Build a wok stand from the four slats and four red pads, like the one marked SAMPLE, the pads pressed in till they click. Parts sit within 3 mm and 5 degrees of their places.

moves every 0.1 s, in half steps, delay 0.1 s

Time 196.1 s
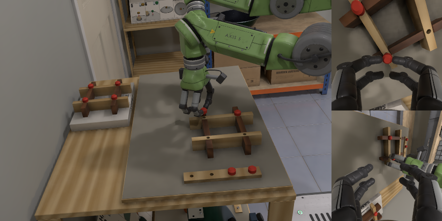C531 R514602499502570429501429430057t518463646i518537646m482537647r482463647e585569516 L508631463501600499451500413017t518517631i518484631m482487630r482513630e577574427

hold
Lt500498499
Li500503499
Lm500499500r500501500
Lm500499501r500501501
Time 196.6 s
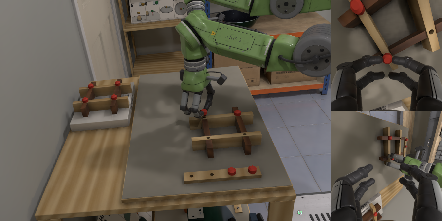C531 R514602499502570429501429430057t518463646i518537646m482537647r482463647e585569516 L509632463501600500451500413016t518516631i518485631m482489629r482512629e577574427

L504500499t500499500i500502499
L504502499r500501501
L504504499
L502506500m500499500
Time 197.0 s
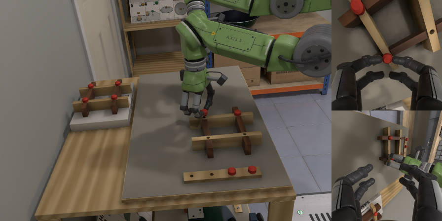C531 R514602499502570429501429430057t518463646i518537646m482537647r482463647e585569516 L509633463501600500451500413017t518517631i518484631m482488630r482513630e577574427

L502508500
L502508498
L502506498
Lr500501500
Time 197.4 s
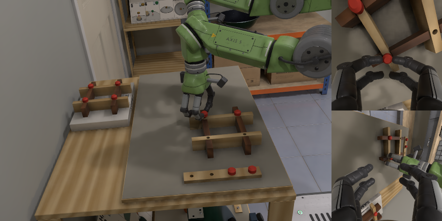C531 R514602499502570429501429430057t518463646i518537646m482537647r482463647e585569516 L509634463501600500451500413017t518517631i518484631m482487630r482513630e577575427

hold
hold
L502500500t500499500i500501500
L502502500t500499500i500501500r500499500
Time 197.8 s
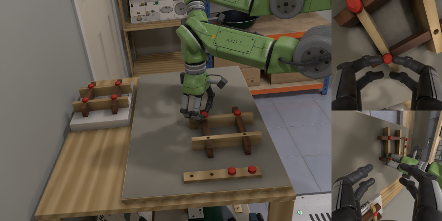C531 R514602499502570429501429430057t518463646i518537646m482537647r482463647e585569516 L509635463501600500451500413017t518517632i518484631m482487630r482514630e577575427

L504502497t500501500i500499500m500499500r500501500
Lt500502500i500498500m500498500r500502500
Lt500503500i500497500m500497500r500503500
L502496500t500503500i500497500m500496500r500503500
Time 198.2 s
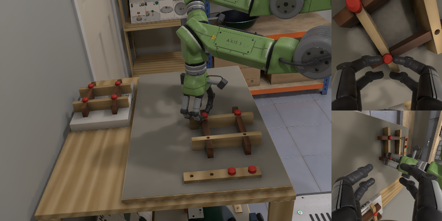C531 R514602499502570429501429430057t518463646i518537646m482537647r482463647e585569516 L509635463501600500451500413020t518519632i518483631m482486630r482515630e577575427

L502486498t500507499i500492499m500491500r500509500
L502478498t500494498i500504499m500503500r500497500
L502476498t500491499i500505500m500505500
L502482498500502500500t500492499i500505500m500505500r500495500
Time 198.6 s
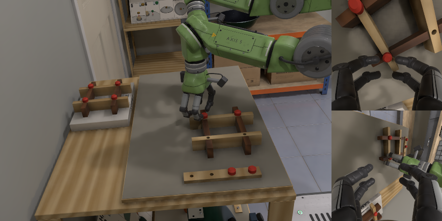C531 R514602499502570429501429430057t518463646i518537646m482537647r482463647e585569516 L509633463500600500451500413028t518522631i518479630m482481630r482519630e577575427

Lt500496500i500505500m500505500r500495500
L502500498t500498500i500505500m500505500r500495500
L502510498t500498500i500505500
L502518498t500497500i500505500m500505500r500495500
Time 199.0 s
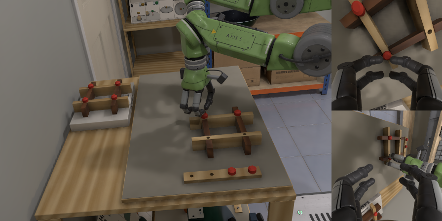C531 R514602499502570429501429430057t518463646i518537646m482537647r482463647e585569516 L509631463500600500450500413010t518513631i518487631m482489630r482511630e577574427

L502522498t500496500i500505500m500505500r500495500
L504522497t500501500i500501500m500505500r500495500
L503522495t500498499i500505498m500503498r500497498
Lt500497499i500506498m500504497r500496497
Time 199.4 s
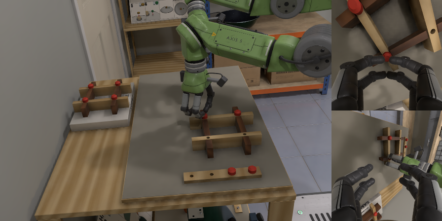C531 R515602499502570429502429430057t518463646i518537646m482537647r482463647e584569516 L509633463500600500450500413008t518512629i518489629m482493631r482507631e577574427

Li500505499r500497497
Li500506499m500503498
L504516497
L504508497
L503494495e504508497
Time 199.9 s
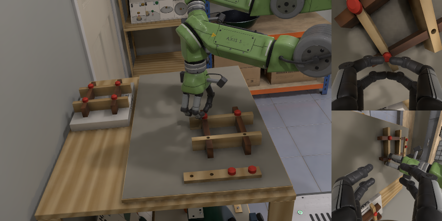C531 R515602499502570429501429430057t518463646i518537646m482537647r482463647e584570516 L509634463500600499450500413008t518512628i518488629m482494630r482506630e577574427

L506476485500502500500
L510460470500504500500t500498499i500504499m500501499r500498499
L517456445500508502500t500502500i500497501m500497500r500503500
L525470420500510500500t500506501i500491502m500493501r500507501
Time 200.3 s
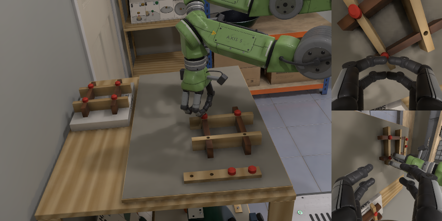C531 R514602499502570429501429430057t518463646i518537646m482537647r482463647e585570516 L510628459501600499449500414000t518509629i518493628m482493630r482506630e580575424

L527484403500512500500t500511502i500486502m500488501r500512501
L524494396500514498500t500511503i500487502m500487501r500513501
L526502394500516498500t500507501i500493500
L526510394500516498500i500497500
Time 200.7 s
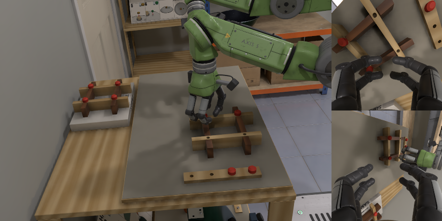C531 R515602499502570429501429430057t518463646i518537646m482537647r482463647e584570516 L515625439500600500441500419026t518521632i518480631m482481631r482519631e588579414

L528518393498514498500t500500499
L526522397498514500500
L524524410498512500500
L521526429500510500500
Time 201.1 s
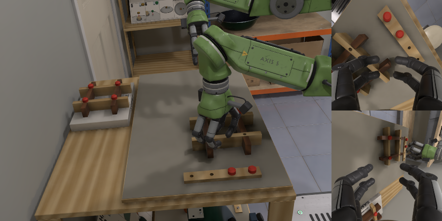C531 R514602499502570429501429430057t518463646i518537646m482537647r482463647e584570516 L519629420500600500434500425028t518522631i518478630m482478631r482522631e594582408

L514520456
L509514479498502498500
L503506494
hold
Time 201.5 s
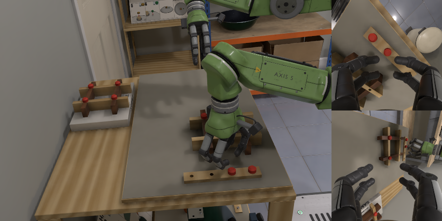C531 R514602499502571429501429430057t518463646i518537646m482537647r482463647e584570516 L522633410501600500430500428028t518522631i518478630m482478631r482522631e597586405

hold
hold
L504506499500508502500
L504514499500516502500
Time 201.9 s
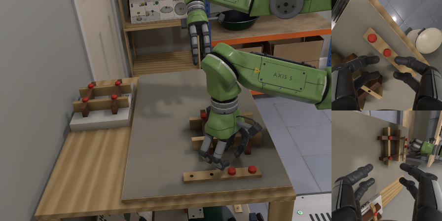C531 R514602499502571429501429430057t518463646i518537646m482537647r482463647e584570516 L522633410501600499430500429028t518522631i518478630m482478631r482522631e598586405

L504528501500516502500
L502536502500514500500
L504534499
L502522500t500497500i500503500m500503500r500497500
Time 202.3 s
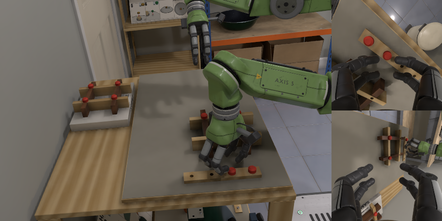C531 R514602499502571429501429429057t518463646i518537646m482537647r482463647e584570516 L522640410500600499422500437028t518522631i518478630m482478631r482522631e599589405

L502512500500500502500t500494500i500505500m500505500r500495500
Lm500505500r500495500
Li500505500m500505500r500495500
L502500498t500498500
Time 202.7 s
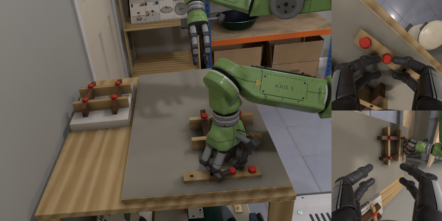C531 R514602499502571429501429429057t518463646i518537646m482537647r482463647e584570516 L523642410500600499422499437018t518517631i518482631m482483631r482517631e599590405

Lt500501499i500502499m500502499r500498499
Lt500499498i500505497m500504497r500496497
Lm500504497r500496497
Lt500496498i500506498m500505498r500495498
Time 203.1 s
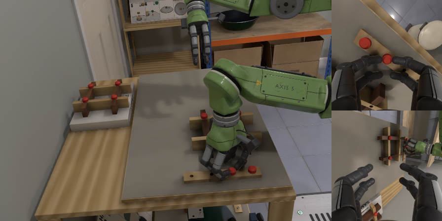C531 R514602499502570429501429430057t518463646i518537646m482537647r482463647e584570516 L523642410500600499422499437017t518517630i518485630m482487629r482513629e599590405

L502498500m500504499
L502492500t500495499r500497500
Re498498500 L502484500i500506498m500502500r500498500e494502501
L502466500
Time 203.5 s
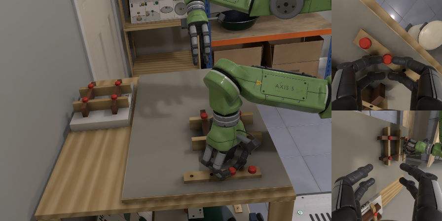C531 R514602499502571429501429430057t518463646i518537646m482537647r482463647e584570516 L523642410500600499422499437016t518516630i518485630m482491628r482509628e599590405

L505452503t500497499i500505498m500499501r500501501
L511444519t500498499i500504499m500498501r500502501
L521450537i500503499m500497501r500503501
L531466564m500497501r500503501
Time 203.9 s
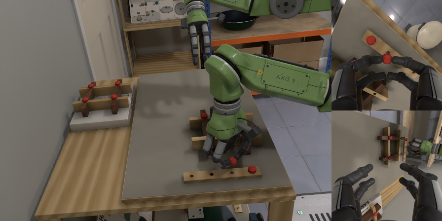C531 R514602499502571429501429430057t518463646i518537646m482537647r482463647e584569516 L523633412499600499422499437016t518516631i518485631m482491628r482509628e599587405

L538486584t500499499i500502499m500498501r500502501
L543498595
L543502593502500498500m500499501r500501501
L537508576
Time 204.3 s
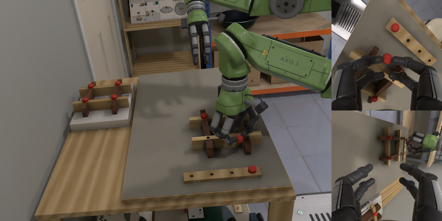C531 R514602499502570429501429430057t518463646i518537646m482537647r482463647e584569516 L532629430499600499422499437017t518517631i518484631m482488629r482512629e604584409

L525512553m500499501
L516514526t500499500
L505512507r500501500
hold
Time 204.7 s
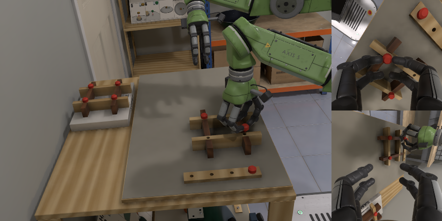C531 R514602499502570429501429430057t518463646i518537646m482537647r482463647e584569516 L536631440500600499422499437017t518517631i518484631m482487630r482512630e605585410

hold
Lt500498499
Li500503499m500501500r500499500
hold
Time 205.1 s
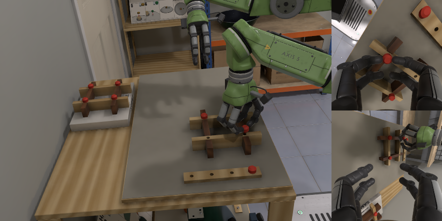C531 R514602499502570429501429430057t518463646i518537646m482537647r482463647e584569516 L536632440500600500422500437017t518517631i518485631m482487630r482513630e605585410

L502500500
hold
L502502502i500502499
L502506502m500499500
L502508500r500501500
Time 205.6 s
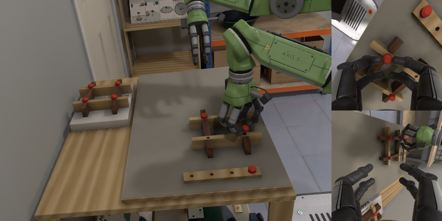C531 R514602499502570429501429430057t518463646i518537646m482537647r482463647e584569516 L536633440500600500422500437016t518517631i518485631m482488630r482512630e605586410

L502508498
L502508498
L502510500
Lr500499500
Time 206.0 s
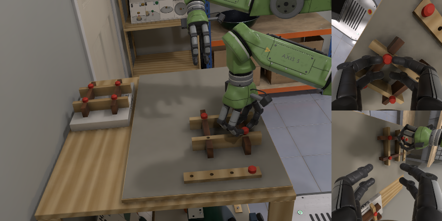C531 R515602499502570429501429430057t518463646i518537646m482537647r482463647e584569516 L536634440500600500422500437016t518517631i518485631m482487630r482513630e606586410

Lt500497499i500503499m500502499r500498499
hold
Lm500501499
Lt500499499
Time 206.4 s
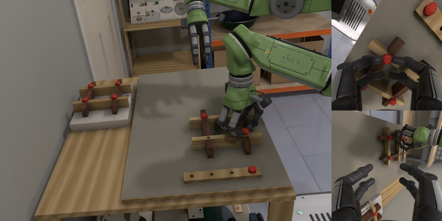C531 R514602499502570429501429430057t518463646i518537646m482537647r482463647e584569516 L536635440500600500422500437016t518516631i518485631m482489629r482511629e606587410

L502498500t500499500i500501500
L502496500t500501500i500499500m500499501r500501501
Lt500501500m500498501r500502501
Lt500502499i500498499m500497500r500503500
